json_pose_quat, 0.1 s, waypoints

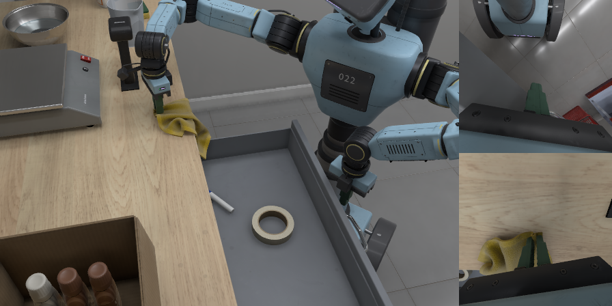R 373 -454 168, 0 -1 -100, -51 -86 0, 7. L 301 118 50, 0 -1 -100, 18 98 -1, 0. Camera 1127 262 981, -61 -38 -70, -54 84 1
{"right": {"position": [0.373, -0.454, 0.168], "rotation": [0.002, 0.965, -0.264, 0.002], "gripper": 0.007}, "left": {"position": [0.301, 0.118, 0.050], "rotation": [0.000, -0.091, -0.996, 0.006], "gripper": 0.000}}

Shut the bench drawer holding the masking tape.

{"right": {"position": [0.386, -0.443, 0.214], "rotation": [0.010, 0.980, -0.191, 0.054], "gripper": 0.005}, "left": {"position": [0.301, 0.118, 0.051]}}
